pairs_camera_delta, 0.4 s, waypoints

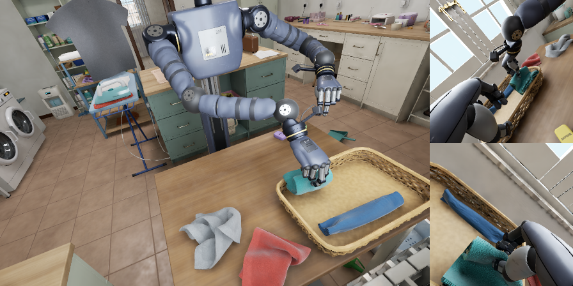R 298 109 601, 20 85 48, 36 39 -85, 4, tips 16 34 124, 24 53 125, 4 53 125, -10 43 56, -22 42 51. L 393 -116 745, 4 98 22, 29 -22 93, 30, tips 15 -25 124, 24 -69 125, 7 -69 125, -10 -40 66, -22 -39 59. Base. Camera 584, -15 -79 -59

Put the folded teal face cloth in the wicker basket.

R: position x=+2 y=+7 z=-4 rotation rx=+0.7 ry=-0.2 rz=+0.1 grip=-4 thumb thumb_x=+3 thumb_y=+27 thumb_z=-11 index index_x=-3 index_y=-12 index_z=-5 middle middle_x=+2 middle_y=-11 middle_z=-6 ring ring_x=+0 ring_y=-1 ring_z=+0 little little_x=+0 little_y=+0 little_z=+0 | L: position x=+0 y=+0 z=+0 rotation rx=+0.0 ry=+0.1 rz=+0.0 grip=+1 thumb thumb_x=+0 thumb_y=+0 thumb_z=+0 index index_x=+0 index_y=+0 index_z=+0 middle middle_x=+0 middle_y=+0 middle_z=+0 ring ring_x=+0 ring_y=+0 ring_z=+0 little little_x=+0 little_y=+0 little_z=+0
